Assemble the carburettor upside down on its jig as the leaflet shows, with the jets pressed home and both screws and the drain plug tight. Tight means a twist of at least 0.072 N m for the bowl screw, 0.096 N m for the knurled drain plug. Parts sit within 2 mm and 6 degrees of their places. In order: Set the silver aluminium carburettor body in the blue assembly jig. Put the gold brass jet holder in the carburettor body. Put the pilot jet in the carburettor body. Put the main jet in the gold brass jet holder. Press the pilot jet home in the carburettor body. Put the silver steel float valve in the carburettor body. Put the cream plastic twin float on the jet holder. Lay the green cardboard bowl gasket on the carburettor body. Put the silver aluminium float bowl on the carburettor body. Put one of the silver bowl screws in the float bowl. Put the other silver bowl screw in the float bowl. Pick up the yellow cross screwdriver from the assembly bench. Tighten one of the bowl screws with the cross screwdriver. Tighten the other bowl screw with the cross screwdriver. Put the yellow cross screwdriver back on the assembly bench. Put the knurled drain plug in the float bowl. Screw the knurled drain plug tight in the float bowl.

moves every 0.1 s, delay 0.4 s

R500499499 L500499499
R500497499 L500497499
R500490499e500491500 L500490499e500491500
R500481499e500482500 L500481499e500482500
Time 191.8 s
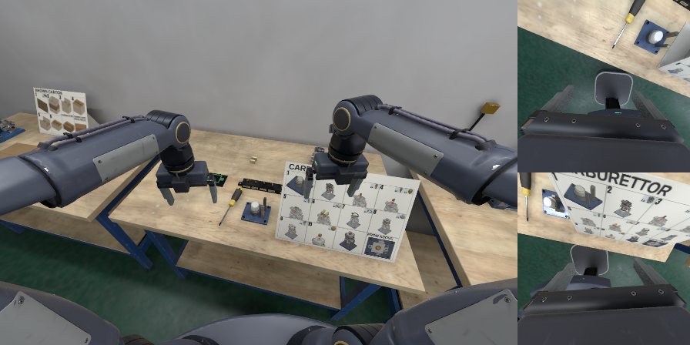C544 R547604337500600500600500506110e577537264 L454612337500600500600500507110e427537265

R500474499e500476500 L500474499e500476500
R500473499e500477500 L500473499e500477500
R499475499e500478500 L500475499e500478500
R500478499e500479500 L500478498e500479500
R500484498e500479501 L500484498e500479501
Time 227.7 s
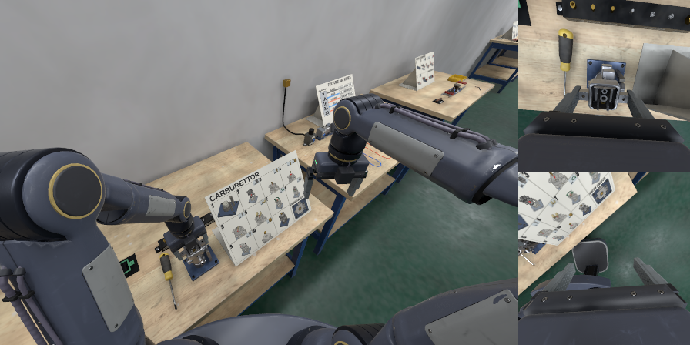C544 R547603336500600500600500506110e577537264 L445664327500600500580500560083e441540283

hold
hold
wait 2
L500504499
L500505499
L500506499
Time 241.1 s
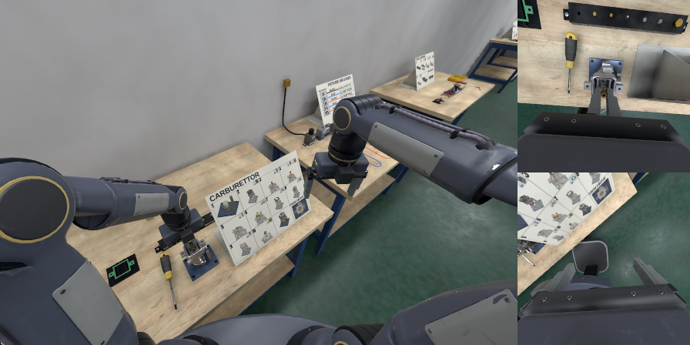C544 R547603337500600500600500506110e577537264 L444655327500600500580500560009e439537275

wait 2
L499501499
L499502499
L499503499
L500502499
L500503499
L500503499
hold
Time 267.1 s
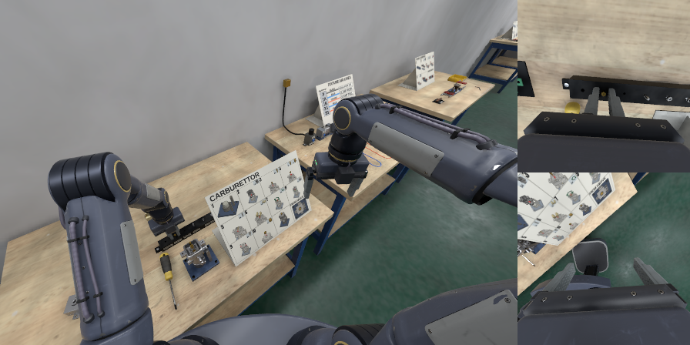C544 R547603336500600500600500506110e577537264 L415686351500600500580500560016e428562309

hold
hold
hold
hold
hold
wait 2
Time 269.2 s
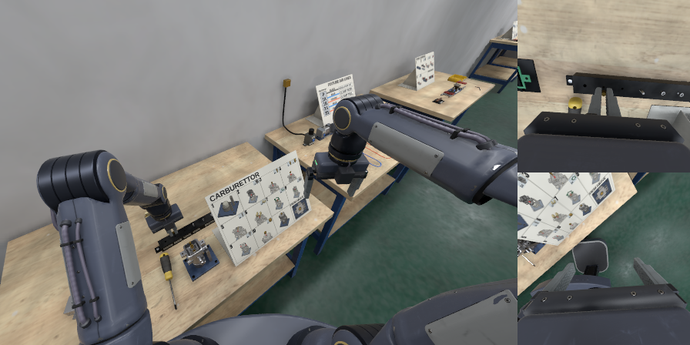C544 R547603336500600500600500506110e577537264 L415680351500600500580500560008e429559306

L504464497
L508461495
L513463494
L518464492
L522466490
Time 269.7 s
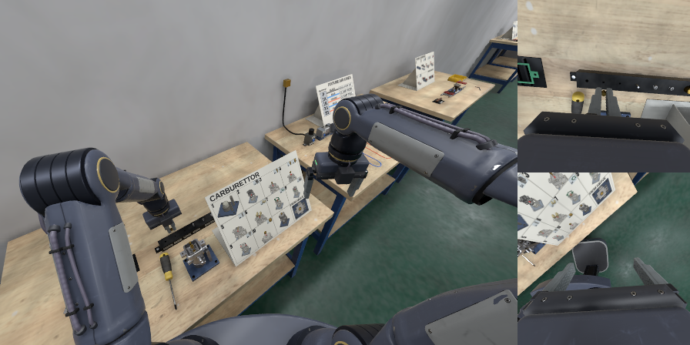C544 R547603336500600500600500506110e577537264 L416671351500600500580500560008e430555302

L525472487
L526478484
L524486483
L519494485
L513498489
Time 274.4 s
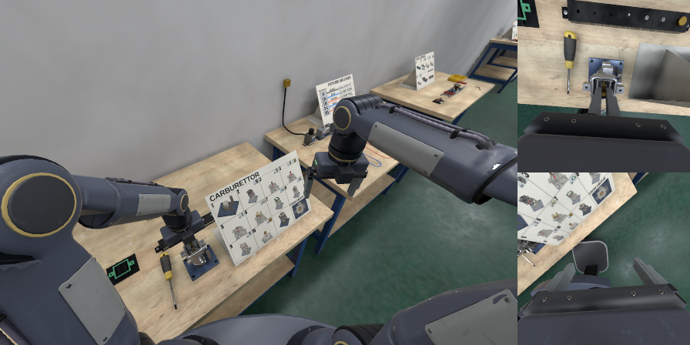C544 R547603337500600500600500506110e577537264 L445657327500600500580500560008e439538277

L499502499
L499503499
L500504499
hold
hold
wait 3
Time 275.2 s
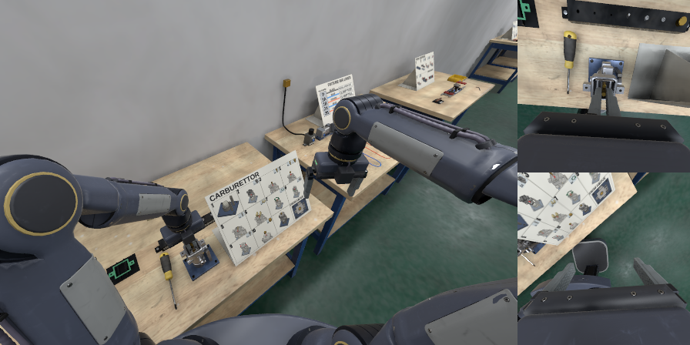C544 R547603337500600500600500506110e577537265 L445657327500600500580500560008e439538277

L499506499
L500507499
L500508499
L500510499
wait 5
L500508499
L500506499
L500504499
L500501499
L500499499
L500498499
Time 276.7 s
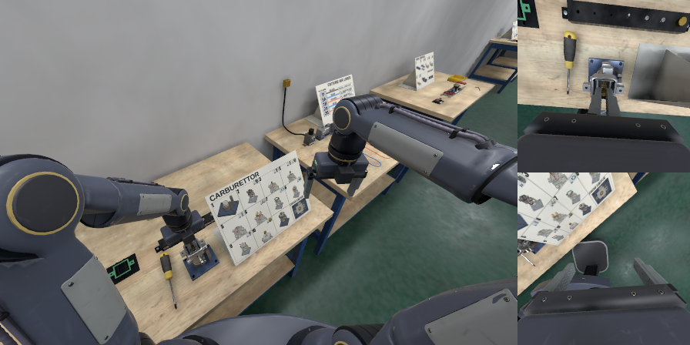C544 R547603337500600500600500506110e577537265 L444657327500600500580500560008e439538278

L500497498
hold
hold
hold
hold
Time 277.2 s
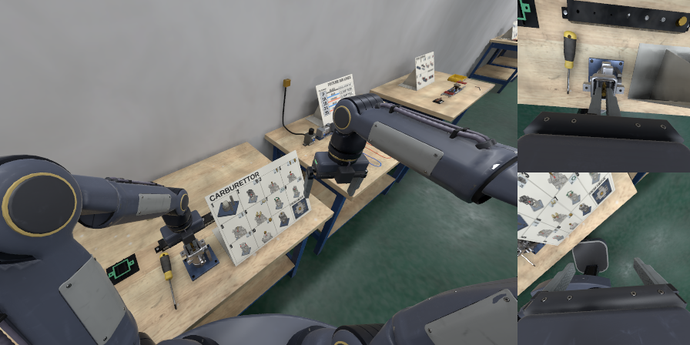C544 R547603337500600500600500506110e577537265 L445657327500600500580500560008e439538277

hold
hold
L500500499
L500501499
L500502499
L500502499
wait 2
L500502499500500500515
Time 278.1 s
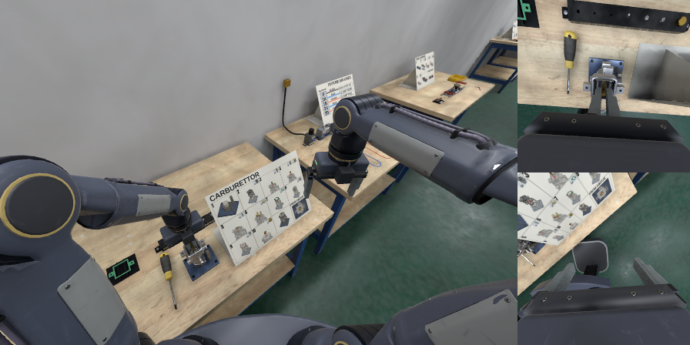C544 R547603337500600500600500506110e577537264 L445657327500600500580500560008e439538277

L500502499500500500509
hold
hold
hold
hold
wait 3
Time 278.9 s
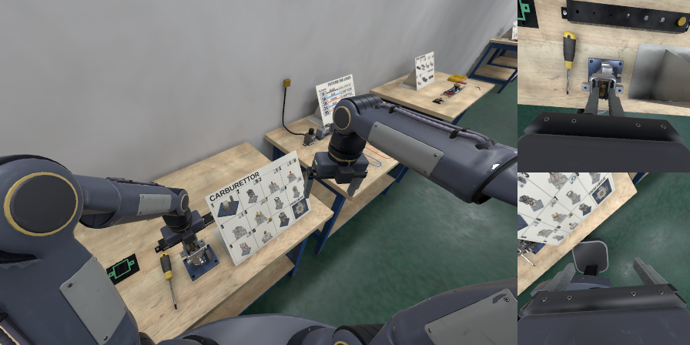C544 R547603337500600500600500506110e577537265 L445657327500600500580500560017e439538277

L498499500
L497499502
L496500504
L496500504
L495500504
L495500504
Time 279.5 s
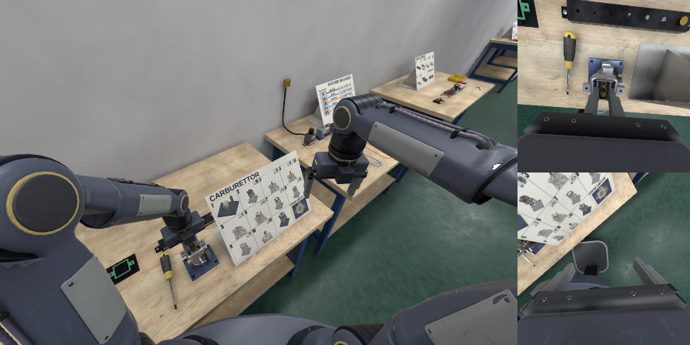C544 R547603337500600500600500506110e577537264 L444657327500600500580500560017e439538277

L496501504
L497502502
L499502500
L500502500
hold
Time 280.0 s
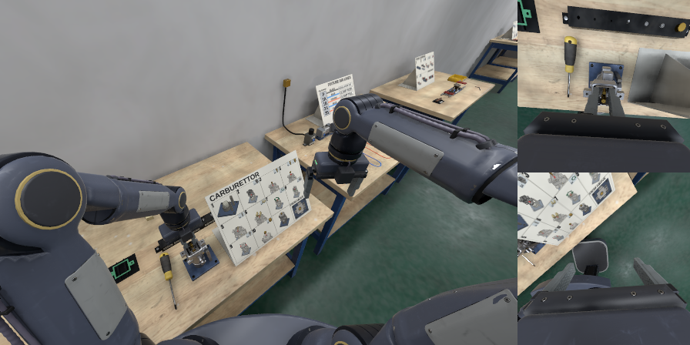C544 R547603337500600500600500506110e577537264 L442657329500600500580500560017e439539279

hold
hold
hold
hold
L500499499500500500483
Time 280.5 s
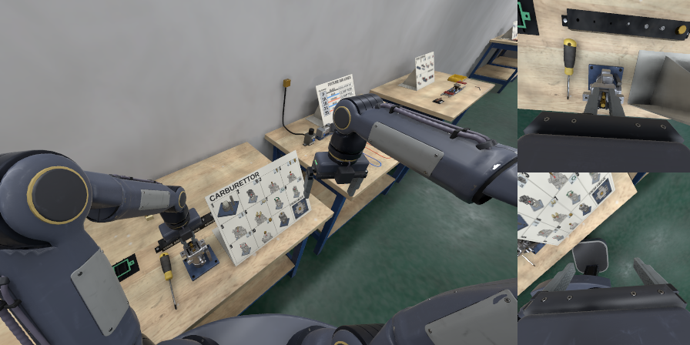C544 R547603337500600500600500506110e577537264 L442659330500600500580500560017e439539281

hold
hold
hold
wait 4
L499501498
L499502498
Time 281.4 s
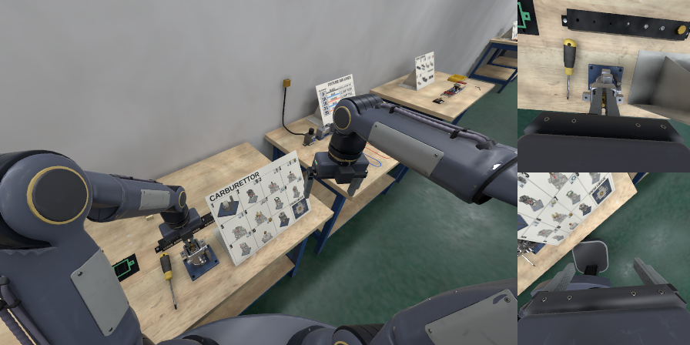C544 R547603337500600500600500506110e577537264 L442658330500600500580500560005e439539281

L500503498
L500504499
hold
hold
hold
hold
hold
L499505498
L499506498
L499507498
L499508498
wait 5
L499506498
L499505498
L499503498
L499501499
L499499499
L500497499
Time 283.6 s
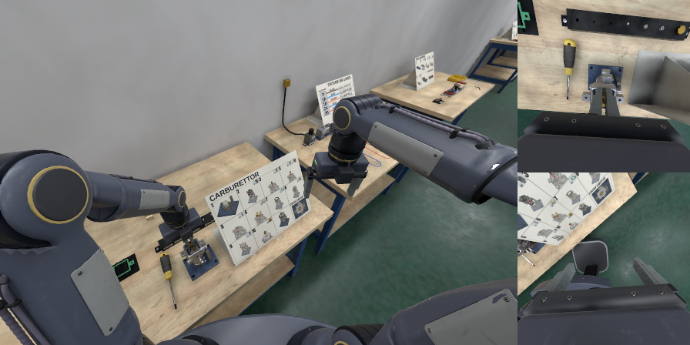C544 R547603337500600500600500506110e577537265 L442658331500600500580500560005e439539281

L500497498
hold
hold
hold
hold
hold
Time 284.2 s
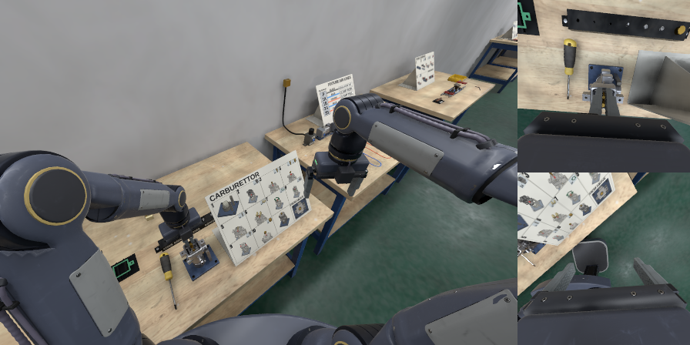C544 R547603337500600500600500506110e577537264 L442658330500600500580500560005e439539280

hold
L500500499
hold
L500501499
L500501499
L500501499
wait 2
L500501499500500500514
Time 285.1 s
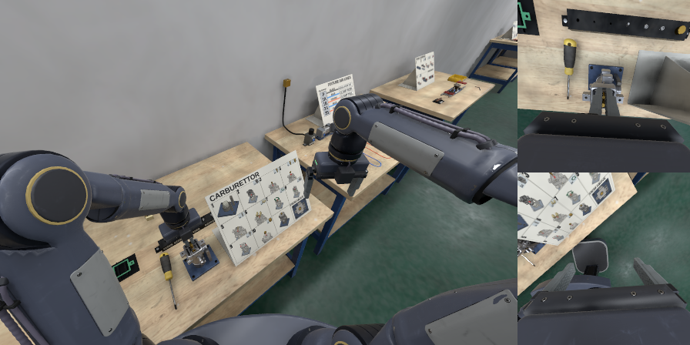C544 R547603337500600500600500506110e577537264 L442658330500600500580500560005e439539280

L500501499500500500509
hold
hold
hold
hold
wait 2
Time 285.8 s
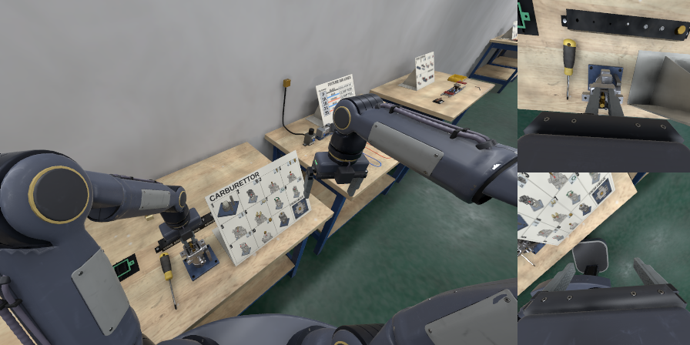C544 R547603337500600500600500506110e577537264 L442659331500600500580500560014e439539281

L499490498
L499481499
L496478505
L493482509
L494489507
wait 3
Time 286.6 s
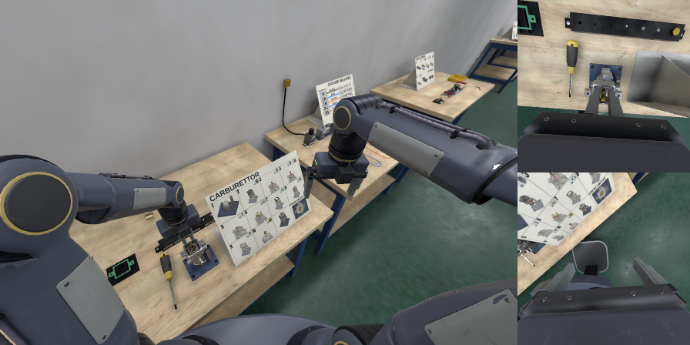C544 R547603337500600500600500506110e577537265 L441653331500600500580500560014e438538277

hold
L495501508
L489503517
L482505527
L478507533
L479512537
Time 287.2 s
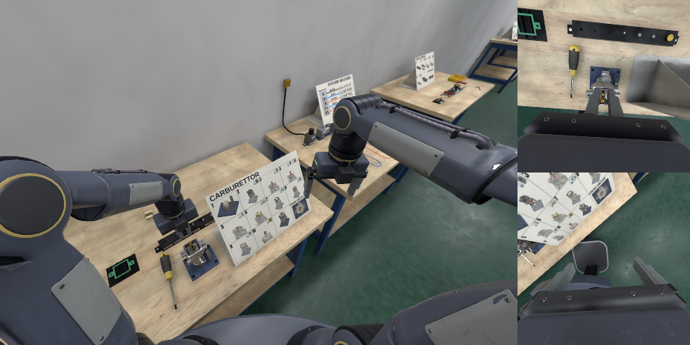C544 R547603337500600500600500506110e577537264 L440650333500600500580500560014e437538276

L485517536
L493525534501500500500
L502531530
L506536522
L507538516
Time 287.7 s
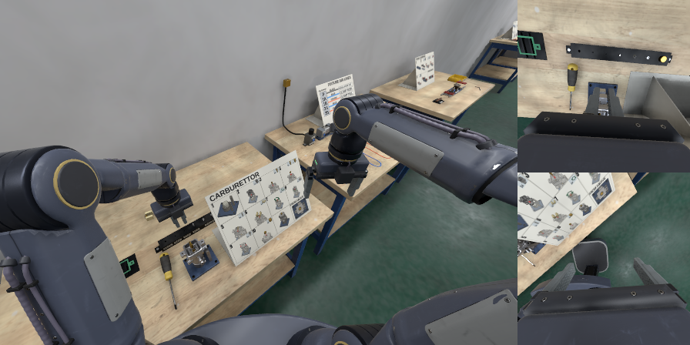C544 R547603337500600500600500506110e577537264 L431654347500600499580500560014e437544288

L505535509
L502528503
L500518500
L500512499
hold
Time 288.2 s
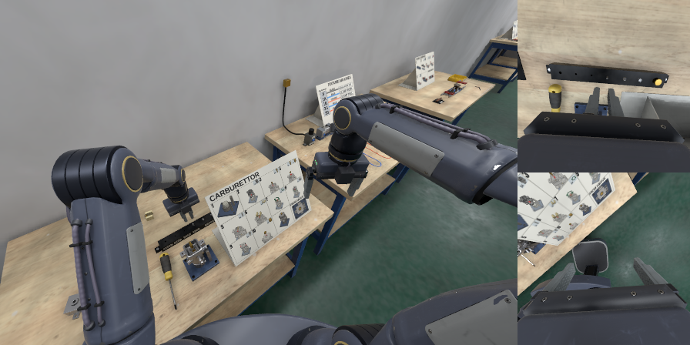C544 R547603336500600500600500506110e577537264 L431670361500600499580500560014e439557306

L500501499
hold
hold
hold
L500504499
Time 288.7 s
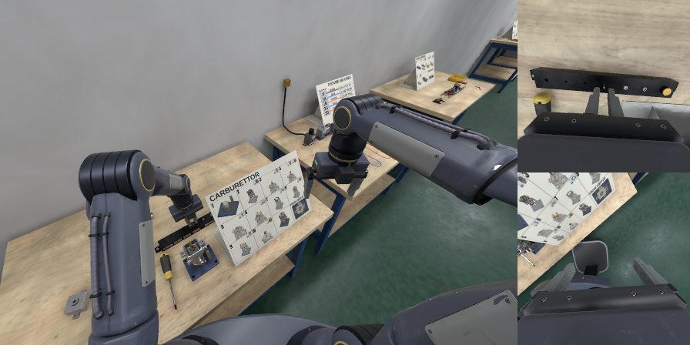C544 R547603336500600500600500506110e577537264 L432680362500600500580500560014e439562311

L500508499
L500511499
L499509499
L499506499
hold
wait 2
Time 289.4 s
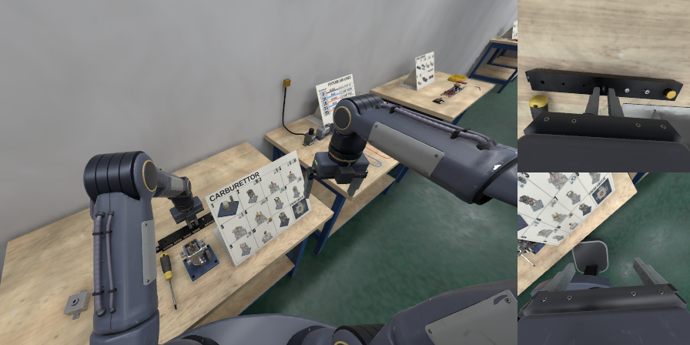C544 R547603336500600500600500506110e577537264 L432683362500600500580500560014e439564312

hold
L501499500
hold
hold
hold
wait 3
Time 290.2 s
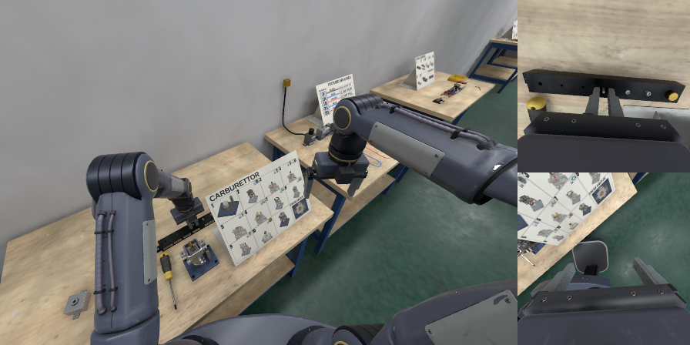C544 R547603336500600500600500506110e577537264 L432684362500600500580500560014e439565313

hold
hold
L500499499500500500485
hold
hold
hold
L500500499
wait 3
L500495499
L500491499
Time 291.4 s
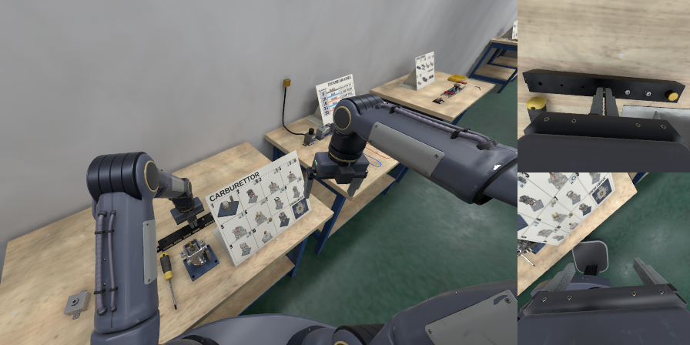C544 R547603336500600500600500506110e577537264 L432684362500600500580500560003e439565313

L500488499
L500489499
L499493499
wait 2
L500490499
L499480497
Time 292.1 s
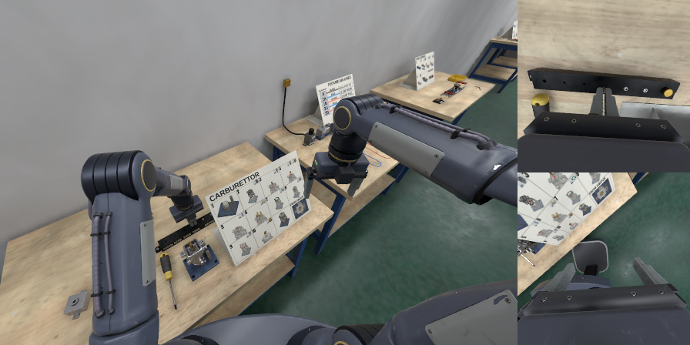C544 R547603336500600500600500506110e577537264 L432681362500600500580500560003e439562311

L497468494
L495462490
L494460486
L493462481
L495465477
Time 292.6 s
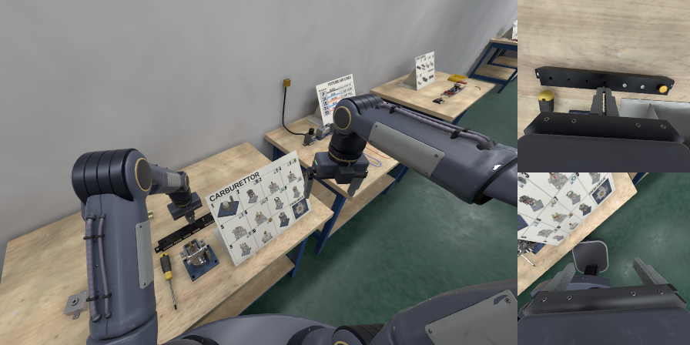C544 R547603336500600500600500506110e577537264 L431675362500600500580500560003e439560309

L499467473
L507474469
L514480466
L520487464
L523492464
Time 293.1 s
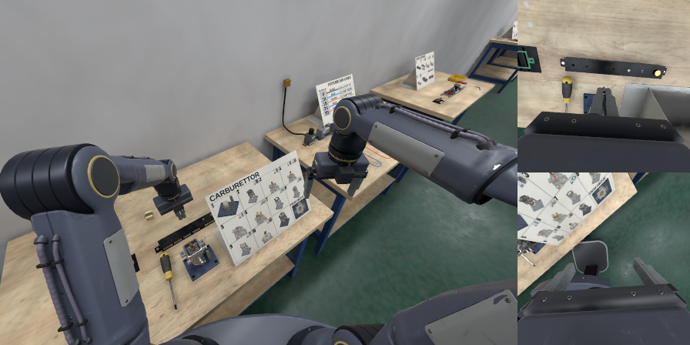C544 R547603336500600500600500506110e577537264 L429656353500600500580500560003e437548295

L525496464
L524499465
L520501470
L516503477
L511502485
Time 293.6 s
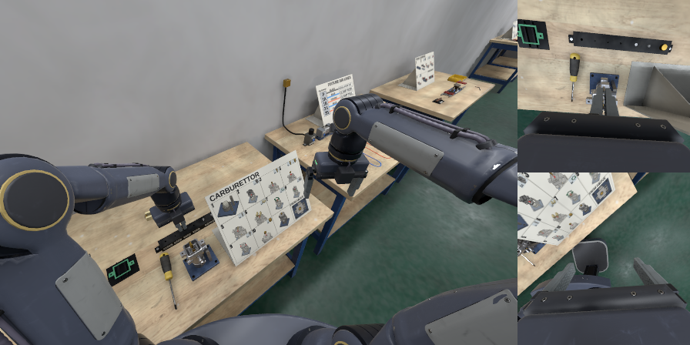C544 R547603337500600500600500506110e577537264 L437648336500600501580500560003e436539278

L507501491
hold
L501500498
hold
hold
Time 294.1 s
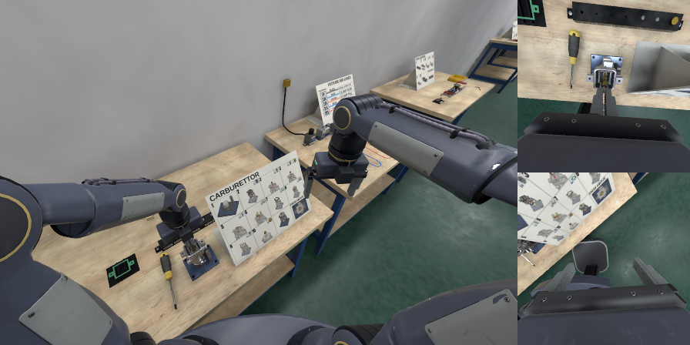C544 R547603337500600500600500506110e577537265 L446649324500600500580500560003e436536269

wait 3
L500502499
L501504499
L501507499
L501509499
L500511499
L500511498e508502509
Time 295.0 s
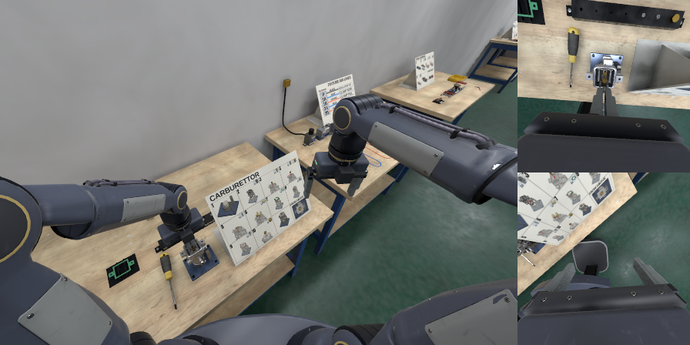C544 R547603337500600500600500506110e577537265 L447650324500600500580500560003e436536269

L500508499
L500506499
L499504499
L499503499
L500501499
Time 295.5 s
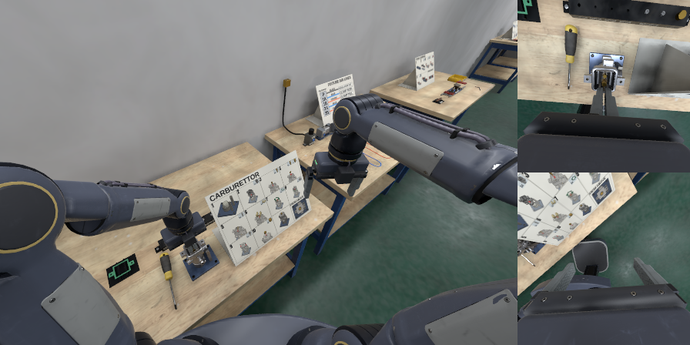C544 R547603337500600500600500506110e577537264 L447655324500600500580500560003e438537273

hold
hold
hold
hold
hold
hold
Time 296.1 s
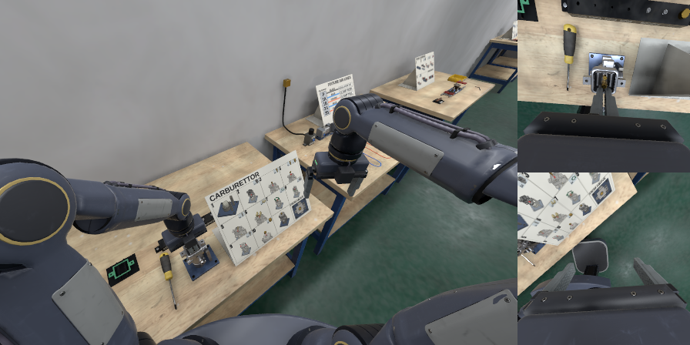C544 R547603337500600500600500506110e577537264 L447657324500600500580500560003e439537275

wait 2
L500500499
L500501499
hold
L499501498
L499502498
L500502499
hold
L500501499
hold
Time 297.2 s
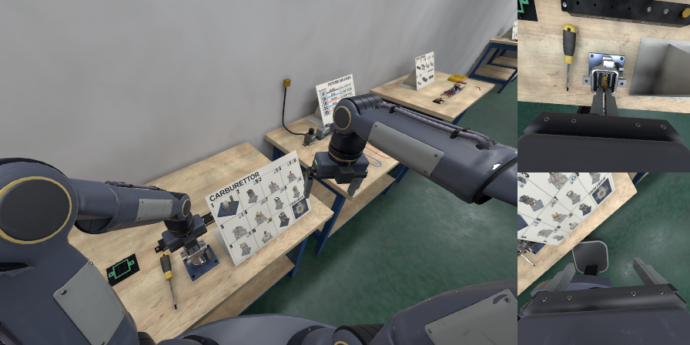C544 R547603337500600500600500506110e577537264 L447657324500600500580500560003e440537275

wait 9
L500500499
hold
L500499500
hold
hold
hold
hold
hold
hold
hold
L501500498
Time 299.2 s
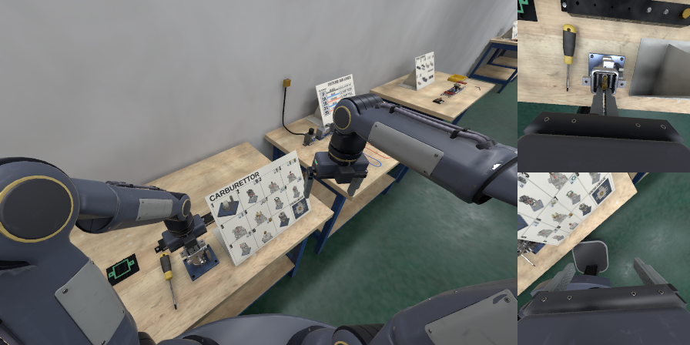C544 R547603337500600500600500506110e577537264 L447657324500600500580500560003e440537275

hold
hold
L500500499
L500501499
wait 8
L500497499
L500493499
L500490499
L499490499
L499494499
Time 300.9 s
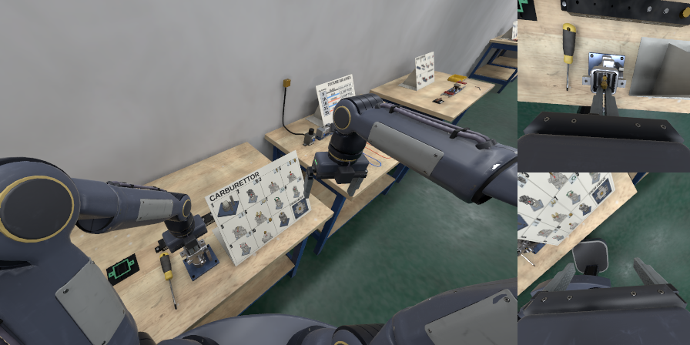C544 R547603337500600500600500506110e577537265 L447657324500600500580500560003e440537276

hold
L500499499
hold
L500498499
L498490501
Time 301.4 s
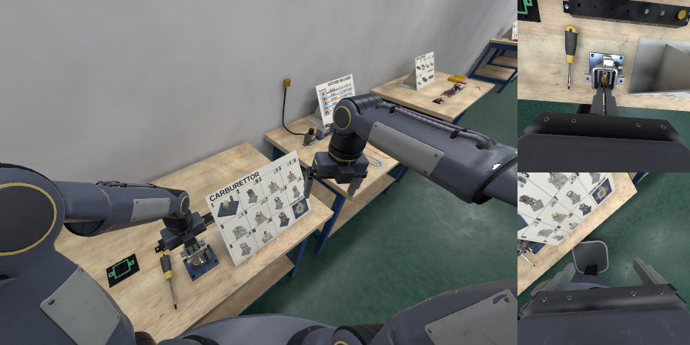C544 R547603337500600500600500506110e577537265 L447654324500600500580500560003e438536272

L495482505
L486482517
L478489528
L473497536
L474504537
L474509538
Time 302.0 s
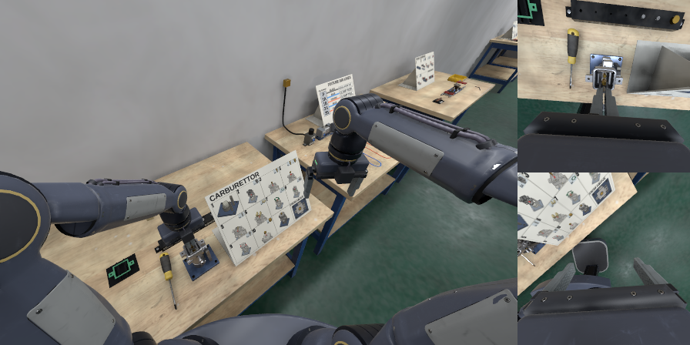C544 R547603337500600500600500506110e577537265 L446649325500600500580500560003e437536270

L477512538
L483518536
L490526535
L499533530
L505538525
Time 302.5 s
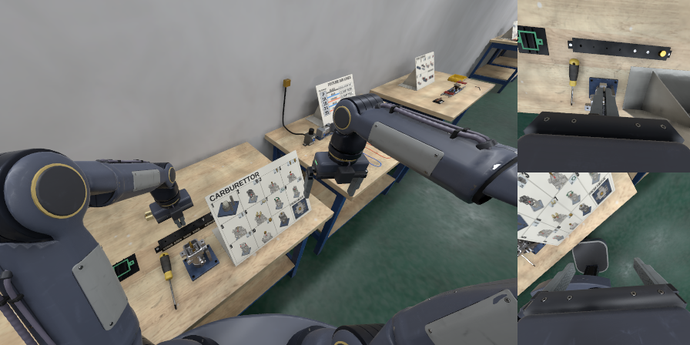C544 R547603337500600500600500506110e577537264 L432650344500600499580500560003e437540282

L508541518
L506542512
L504537506
L502529502
L501518499
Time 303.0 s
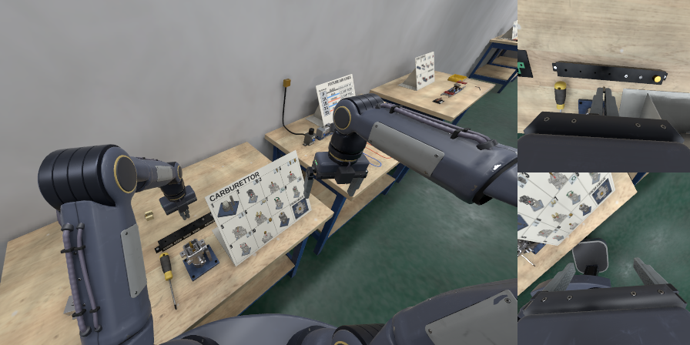C544 R547603336500600500600500506110e577537264 L430666360500600499580501560003e438552301

L501511499
hold
L500501499
hold
hold
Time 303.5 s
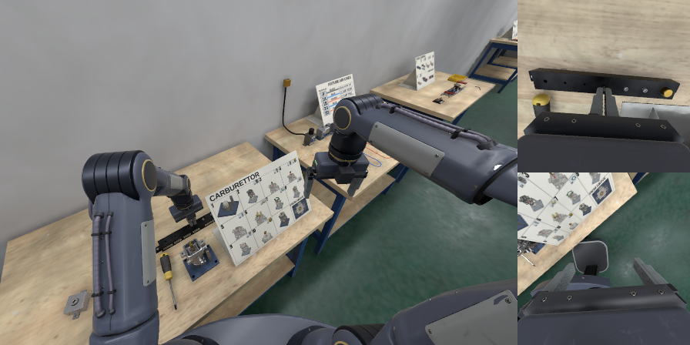C544 R547603336500600500600500506110e577537264 L432681362500600500580500560003e439563311

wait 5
L500500499
L500501499
L500502499
L500502499
L500502499
L500502499
L500502499
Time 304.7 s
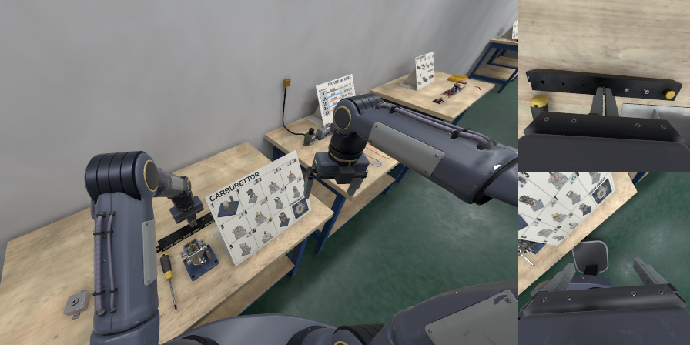C544 R547603336500600500600500506110e577537264 L432683362500600500580500560003e439564312

L500502499
hold
hold
hold
hold
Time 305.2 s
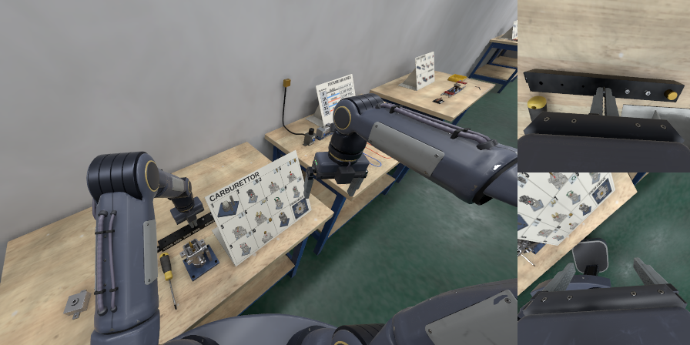C544 R547603336500600500600500506110e577537264 L432684362500600500580500560003e439564313

hold
hold
hold
L500499499500500500514
L500499499500500500506
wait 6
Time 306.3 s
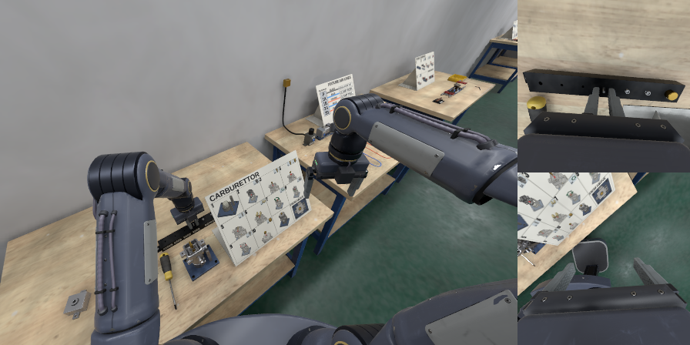C544 R547603336500600500600500506110e577537264 L432684362500600500580500560009e439565313

L500499499
L500497499
L500496499
L500496499
hold
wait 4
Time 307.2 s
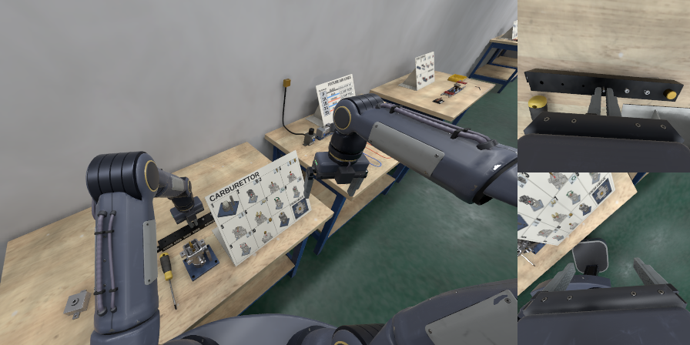C544 R547603336500600500600500506110e577537264 L432683362500600500580500560008e439564313

hold
hold
hold
L499500499
hold
hold
hold
L500499499500500500491
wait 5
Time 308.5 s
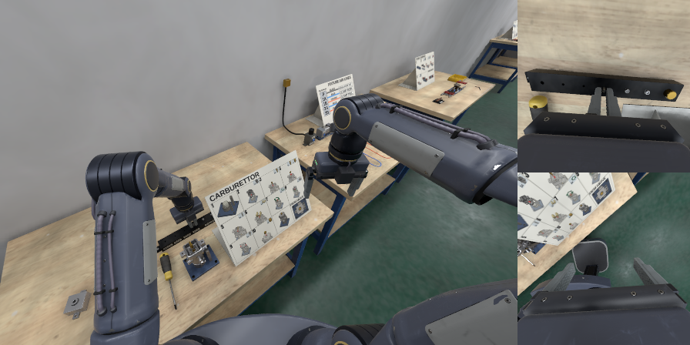C544 R547603336500600500600500506110e577537264 L432683362500600500580500560006e439564313

L500497499
L500494499
L500492499
L500492499
L500494499
hold
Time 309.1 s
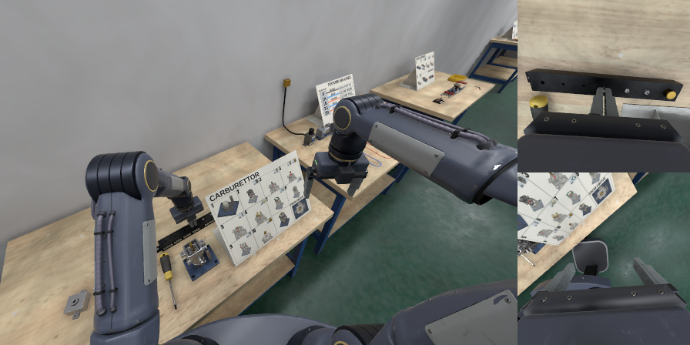C544 R547603336500600500600500506110e577537264 L432682362500600500580500560003e439564312

hold
hold
hold
L500490499
L499479498
